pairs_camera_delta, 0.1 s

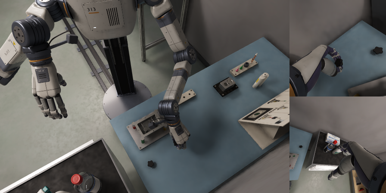R -266 7 695, 4 47 88, 15 87 -47, 96, tips 15 -12 123, 21 106 124, 4 106 125, -13 107 122, -28 104 102. L 156 225 1051, 4 48 88, -55 -72 42, 24, tips 15 -29 124, 24 -68 125, 6 -69 125, -10 -42 56, -22 -42 51. Base. Camera 1156, -4 -47 -88

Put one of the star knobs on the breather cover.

R: position x=+0 y=+0 z=+0 | L: position x=-13 y=-18 z=-6 rotation rx=+0.1 ry=-2.0 rz=-3.5 grip=-14 thumb thumb_x=+1 thumb_y=-19 thumb_z=-6 index index_x=-2 index_y=+10 index_z=-3 middle middle_x=+0 middle_y=+11 middle_z=-4 ring ring_x=+0 ring_y=+0 ring_z=+0 little little_x=+1 little_y=+1 little_z=+1 | base forward=+0 left=+0 turn_left=+0.0
